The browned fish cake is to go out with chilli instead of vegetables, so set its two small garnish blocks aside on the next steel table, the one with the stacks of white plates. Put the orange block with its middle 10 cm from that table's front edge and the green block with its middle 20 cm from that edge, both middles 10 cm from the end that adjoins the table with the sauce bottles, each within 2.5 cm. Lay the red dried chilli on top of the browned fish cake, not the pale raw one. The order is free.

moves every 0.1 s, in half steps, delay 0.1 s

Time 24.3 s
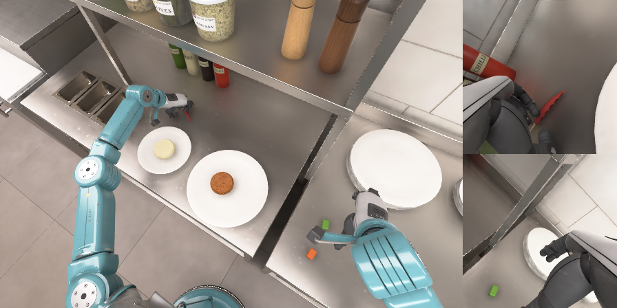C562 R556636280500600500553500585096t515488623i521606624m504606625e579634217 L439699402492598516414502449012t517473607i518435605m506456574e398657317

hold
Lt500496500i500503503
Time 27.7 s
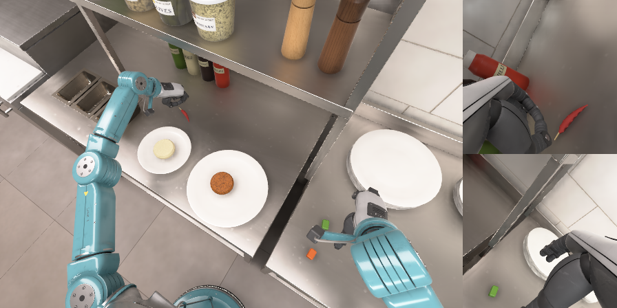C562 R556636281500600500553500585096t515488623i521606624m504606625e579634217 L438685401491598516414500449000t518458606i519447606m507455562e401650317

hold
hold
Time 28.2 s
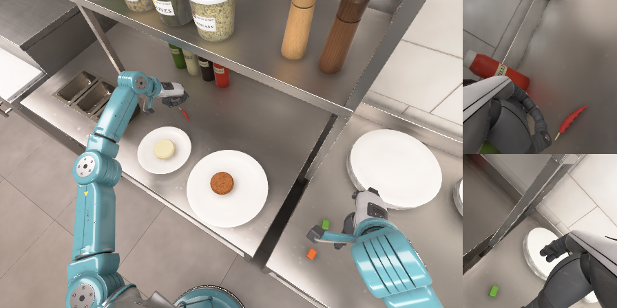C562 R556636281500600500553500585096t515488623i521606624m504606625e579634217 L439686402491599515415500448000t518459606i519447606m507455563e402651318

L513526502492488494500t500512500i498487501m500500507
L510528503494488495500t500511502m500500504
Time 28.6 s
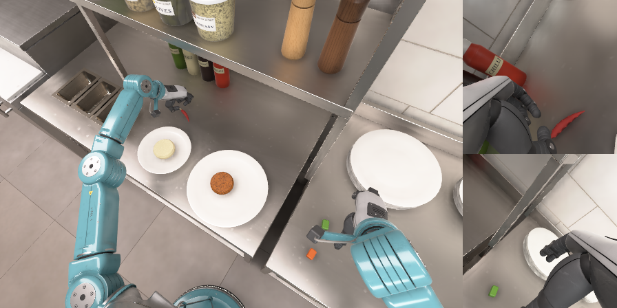C562 R557636281500600500553500585096t515488623i521606624m504606625e579634217 L441691402494599509419500441011t518471607i517434608m507456571e404653318

L504530500498498499500
L502530501
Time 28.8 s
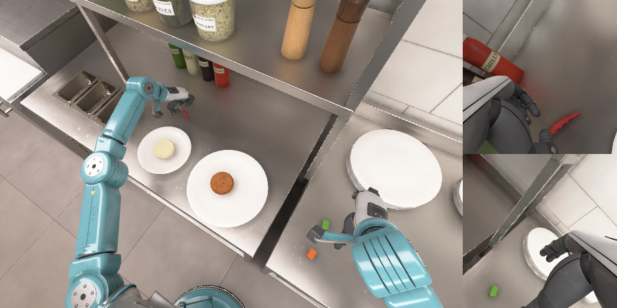C562 R557636281500600500553500585096t515488623i521606624m504606625e579634217 L442695402494600507420499440013t518473607i517433608m507457574e404654318

L502530501
L500526500
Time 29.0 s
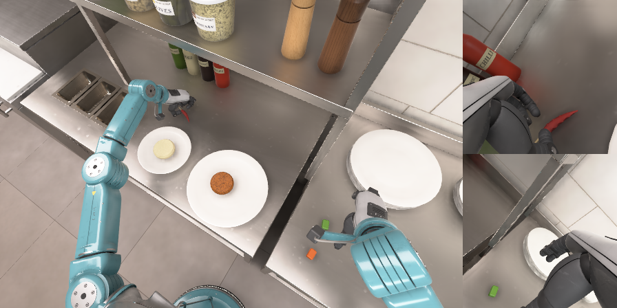C562 R556636281500600500553500585096t515488623i521606624m504606625e579634217 L442698402494600507420500440013t518473606i517433608m507457574e404656318

L500522500
L500514500
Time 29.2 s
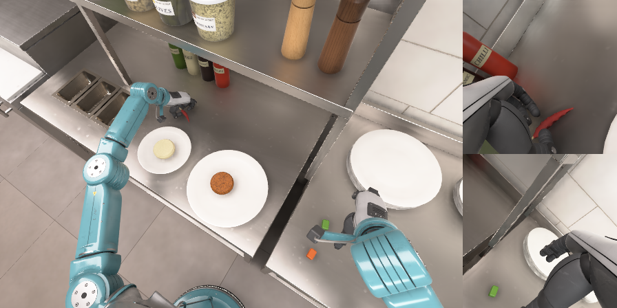C562 R557636281500600500553500585096t515488623i521606624m504606625e579634217 L442700402494600507420500440013t518473606i517433608m507457574e404657318

hold
hold
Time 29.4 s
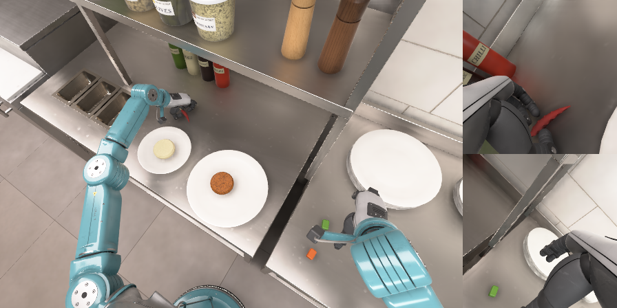C562 R556636281500600500553500585096t515488623i521606624m504606625e579634217 L442701402495600507420500440012t518473606i517434607m507457574e404657318

Lt500497500i500502501
Lt500495500i500504501
hold
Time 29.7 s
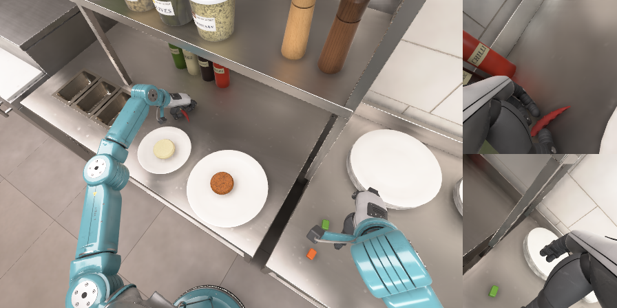C562 R557636281500600500553500585096t515488623i521606624m504606625e579634217 L442701402495600507420500440010t518471606i518435607m507457574e404657318

Li501505501
Lt500498500i501505501
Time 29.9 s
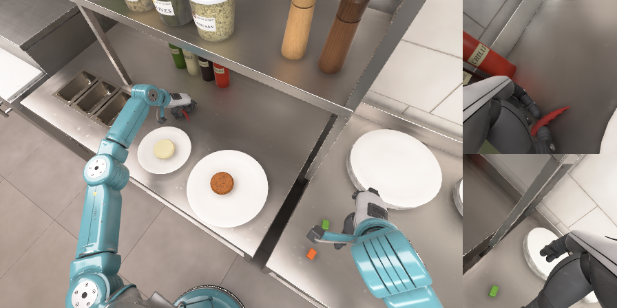C562 R557636281500600500553500585096t515488623i521606624m504606625e579634217 L442701402495600507420500440006t518468606i518438607m507457574e404657318

hold
Lt500498500i500505500
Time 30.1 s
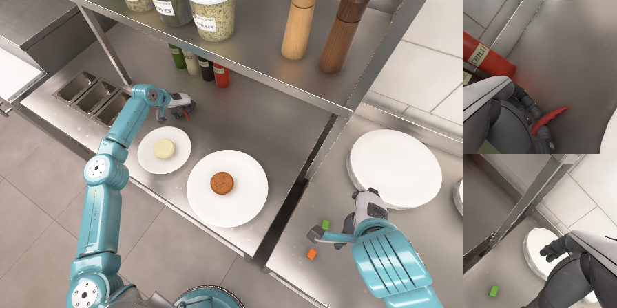C562 R557636281500600500553500585096t515488623i521606624m504606625e579634217 L443701402495600507420500440004t518468607i519441608m507457574e404657318

Lt500501499i500501499
L496502500t500499498i500502498m500500498
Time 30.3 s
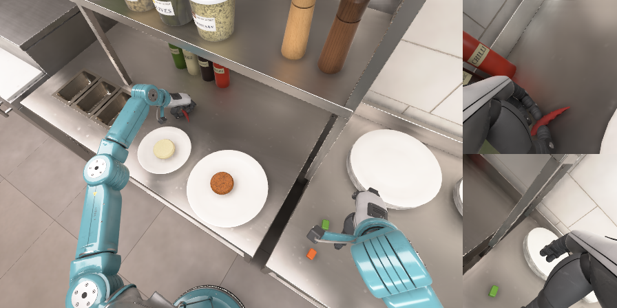C562 R557636281500600500553500585096t515488623i521606624m504606625e579634217 L442701402495600507420500440004t518468606i518442607m507457574e404657318

L496498500t500498498m500500497
L496490498t500496499i500503500m500500497
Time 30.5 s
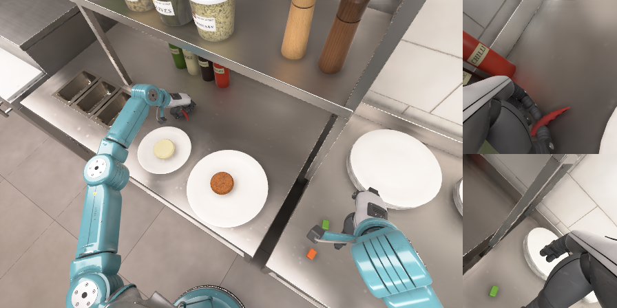C562 R557636281500600500553500585096t515488623i521606624m504606625e579634217 L442701402494600507420500440003t518467605i519442607m507457573e403657318

L501482498m500500497e501484498
L500478500i501504499m500500497
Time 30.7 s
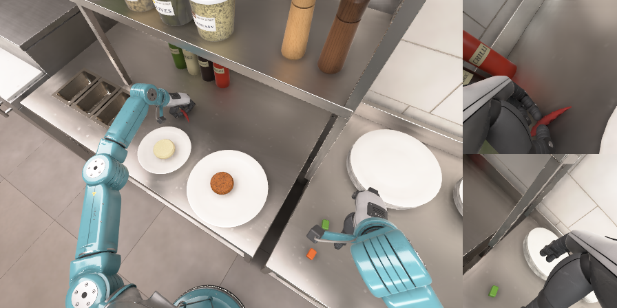C562 R556636281500600500553500585096t515488623i521606624m504606625e579634217 L442699401494600507420500440002t517467606i518442608m507457571e403656318

L502472501t501496499i501504498m500500497
L500464500i501505498m500500497
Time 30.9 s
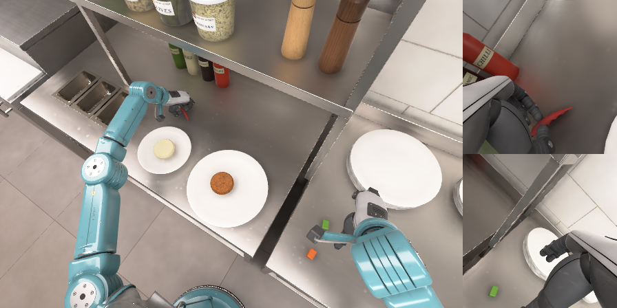C562 R556636281500600500553500585096t515488623i521606624m504606625e579634217 L442697401494600507420500440002t518466606i519443608m507457569e404654318

L502446501m500500497
L500446500m500500497
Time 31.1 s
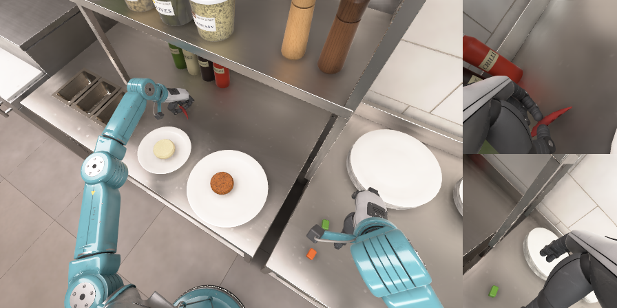C562 R557636281500600500553500585096t515488623i521606624m504606625e579634217 L442691402494600507420500440001t518466606i519443608m507457567e405652318

L502458501m500500497
L499478502
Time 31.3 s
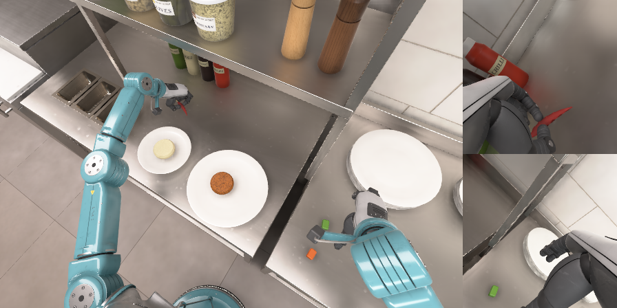C562 R557636281500600500553500585096t515488623i521606624m504606625e579634217 L442686402495600507420500440001t518467607i519443608m507457565e407649318

L500492500
Lm500499498
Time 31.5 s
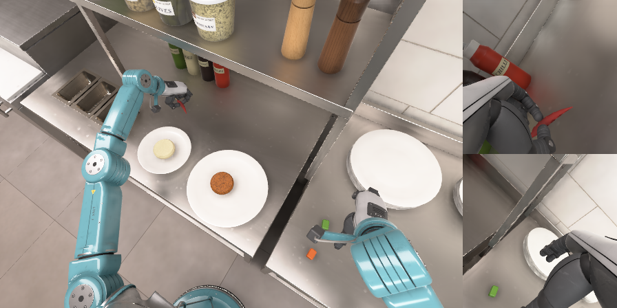C562 R557636281500600500553500585096t515488623i521606624m504606625e579634217 L442685402494600507420500440001t518467607i519443608m507457564e408649318

hold
hold
L505496489500504500500t500494497i501505497m500499500
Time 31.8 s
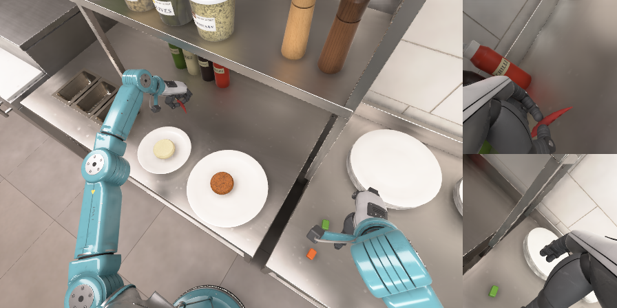C562 R557636281500600500553500585096t515488623i521606624m504606625e579634217 L442685402494600507420500440002t518467607i519443608m507456563e408649318

L513492473498508499500m500499500
L525486450498514499500t500493497i501506497
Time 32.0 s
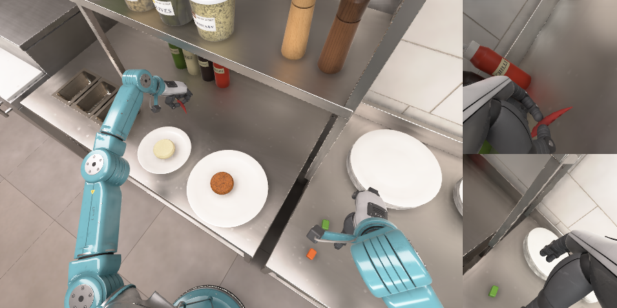C562 R557636281500600500553500585096t515488623i521606624m504606625e579634217 L443685400494600507419500442002t518466607i519443608m507455563e404649318

L537482427498520499500
L546482411496526498500e437498482
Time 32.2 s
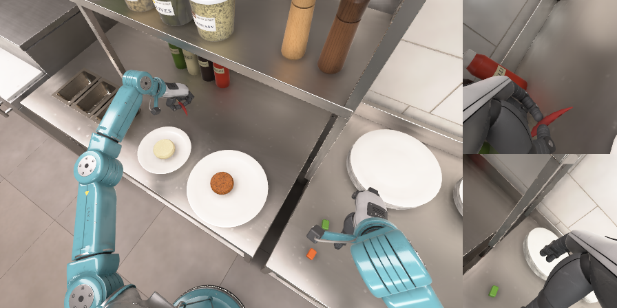C562 R557636281500600500553500585096t515488623i521606624m504606625e579634217 L446683394495600507416500446002t518466607i519443608m507455563e397650316

L552486405495530497500
L553490403495534497500
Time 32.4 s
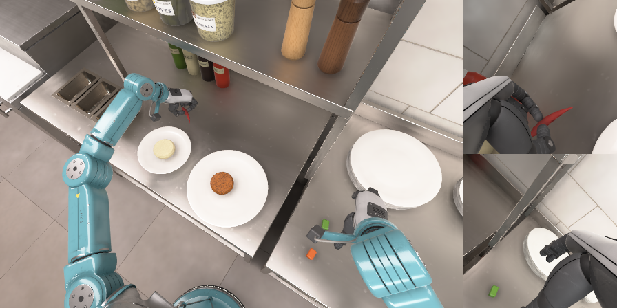C562 R556636281500600500553500585096t515488623i521606624m504606625e579634217 L451681385496600507411500455002t518466607i519443608m507455563e392649315

L553492403495534497500
L552496401496536498500
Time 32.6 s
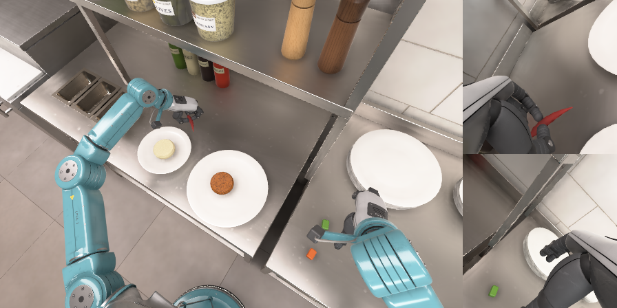C562 R557636281500600500553500585096t515488623i521606624m504606625e579634217 L457680374497600506406500466002t518466607i519443608m507455563e389650314

L553500402496536498500e488500496
L553504402494536499500
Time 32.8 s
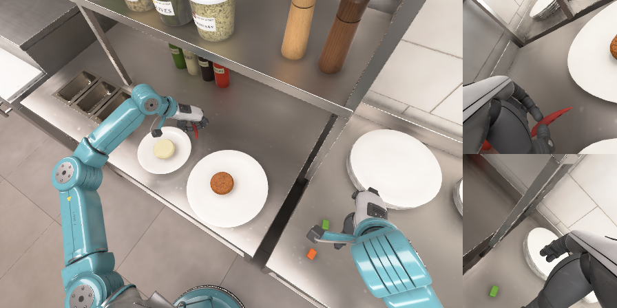C562 R556636281500600500553500585096t515488623i521606624m504606625e579634217 L463680361499600505402500481002t518466607i519443608m507455563e387650313

L554506404494536499500
L555510402494538499500
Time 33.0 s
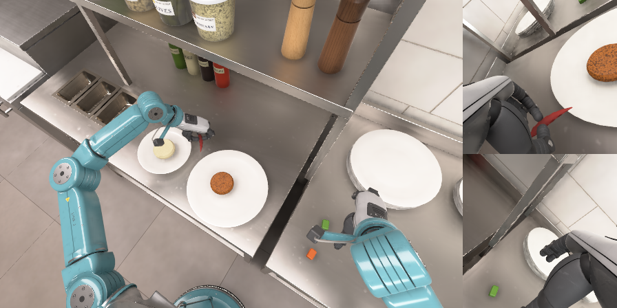C562 R557636281500600500553500585096t515488623i521606624m504606625e579634217 L468681354499600504400500491002t518466607i519443608m507455563e388651314

L553516403494538499500
L551524407494538499500
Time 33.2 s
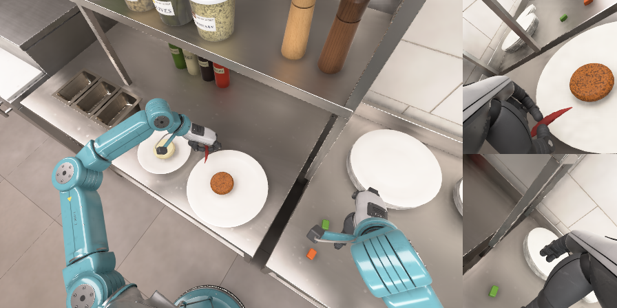C562 R556635281500600500553500585096t515488623i521606624m504606625e579634217 L473682343500600503400500505002t518466607i519443608m507455563e389652314

L547532414496536500500e523508507
L535534435498524499500
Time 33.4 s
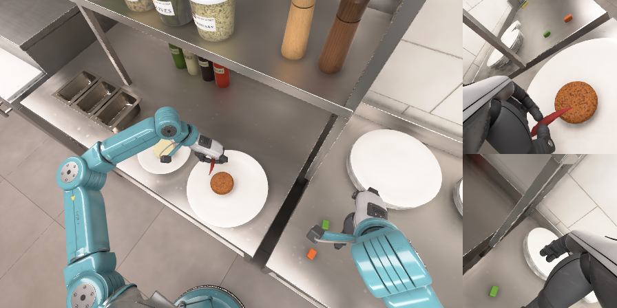C562 R556636281500600500553500585096t515488623i521606624m504606625e579634217 L479685334500600501402500518002t518466607i519443608m507455563e392653315

L522534455498512499500
L511534479
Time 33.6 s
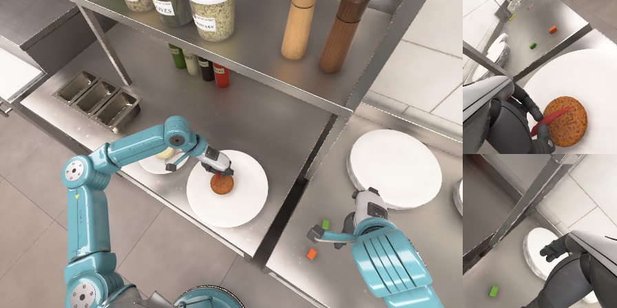C562 R556635280500600500553500585096t515488623i521606624m504606625e579634217 L482688327500600501403500525002t518466607i519443608m507455563e393654315

L504526496t500496498i501505497
L500514500t500499499i500502499
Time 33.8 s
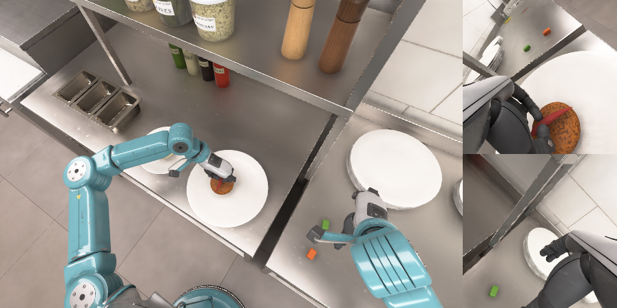C562 R557636281500600500553500585096t515488623i521606624m504606625e579634217 L483692326500600500404500527002t518466607i519443608m507455563e393655316

Lt500501500i500499500
Lt500501500i500498500
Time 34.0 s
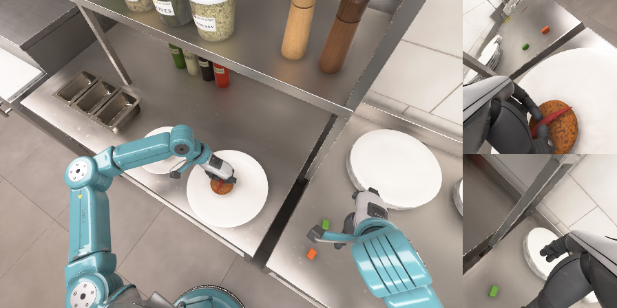C562 R557636281500600500553500585096t515488623i521606624m504606625e579634217 L483693326500600500404500526002t518466606i518443608m507455563e393655315

Lt500503501i500498500
Lt500503501i500497500
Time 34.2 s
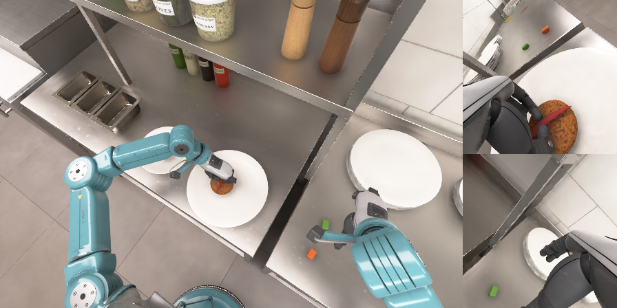C562 R557636281500600500553500585096t515488623i521606624m504606625e579634217 L483693326500600500404500526003t518467607i519442608m507455563e393655315

Lt500506500i499493500m500501502
Lt499508500i498490500m500501505
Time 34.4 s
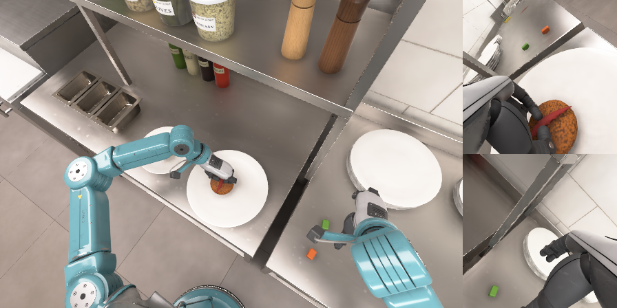C562 R557636281500600500553500585096t515488623i521606624m504606625e579634217 L483693326500600500404500526007t518469607i518440608m507455563e393655315

Lt500505499i499492500m500502507
Lt499503500m500501507
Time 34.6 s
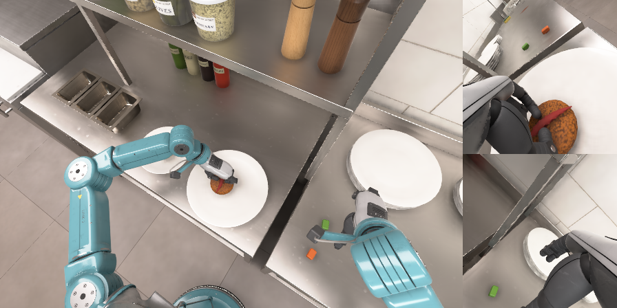C562 R557636281500600500553500585096t515488623i521606624m504606625e579634217 L483693326500600500404500526014t517474607i517434608m507456566e393655315

Lm499500506
hold
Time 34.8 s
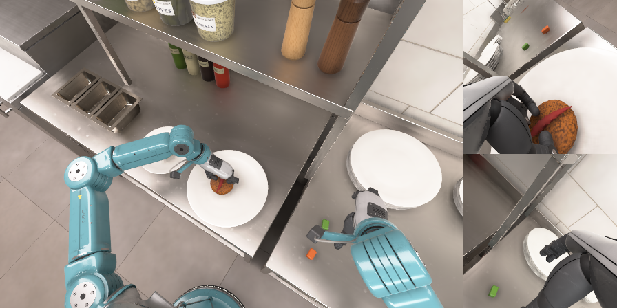C562 R557636281500600500553500585096t515488623i521606624m504606625e579634217 L483693326500600500404500526016t517475607i517431608m507457571e393655315

Lm500500503
hold
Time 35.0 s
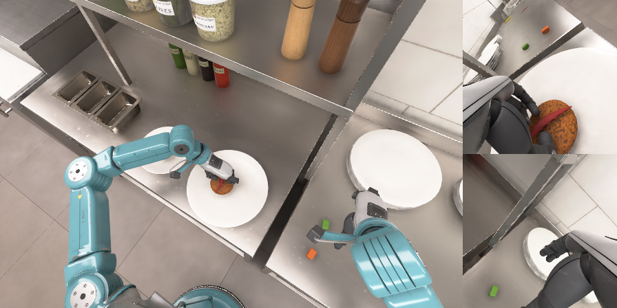C562 R557636281500600500553500585096t515488623i521606624m504606625e579634217 L483693326500600500404500526017t517476607i517431608m506457574e393655315

hold
L500488500
L499476497t500502500i499497500
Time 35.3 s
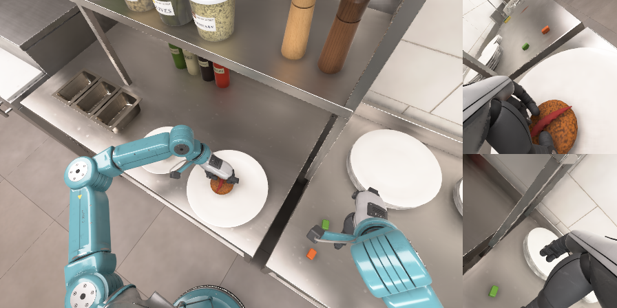C562 R557636281500600500553500585096t515488623i521606624m504606625e579634217 L483693326500600500404500526017t517476607i517431608m506457574e393655316

L496456494t499508500i499492499
L490442488499500497500t498511505i498487505
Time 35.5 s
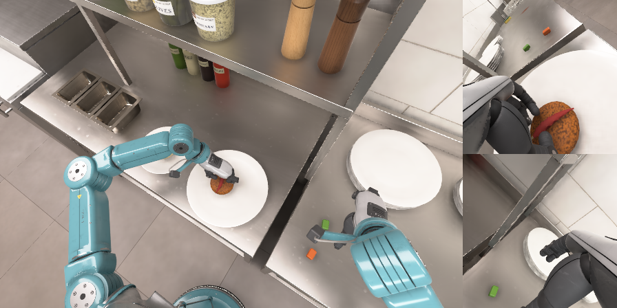C562 R557636281500600500553500585096t515488623i521606624m504606625e579634217 L483689325500600500404500526018t517477607i517430608m507457574e393654315

L478428476497500492500t498515512i498484514
L467424463496500487500t499515516i499482517e457478483
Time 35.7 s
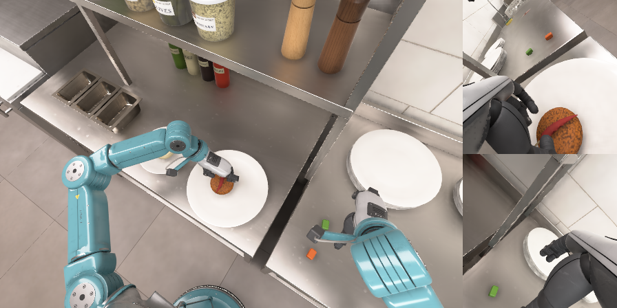C562 R557636281500600500553500585096t515488623i521606624m504606625e579634217 L481680323503600499404503526034t515486612i515418614m507457574e390652315

L464426460496500485500t499518512i500483511
L470436462496500487500t502519506i501488504
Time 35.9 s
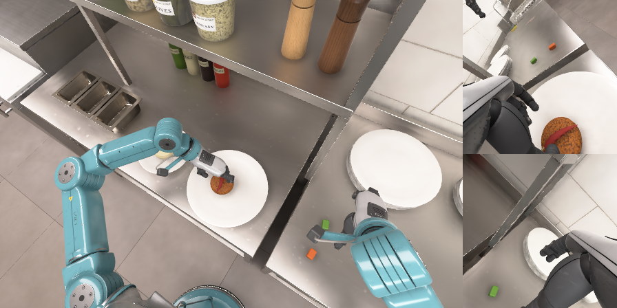C562 R556636281500600500553500585096t515488623i521606624m504606625e579634217 L478674320507600498404507526047t515494621i514408624m507457574e385650312

L478454473496500491500t501515501i501491500
L486472484496500494500i501493498
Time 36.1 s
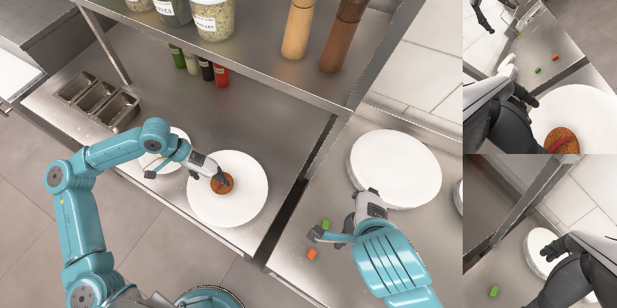C562 R557636281500600500553500585096t515488623i521606624m504606625e579634217 L475668316512599497404512526063t516506624i515399625m507457574e382649311

L493486492t499504499i500496499
hold
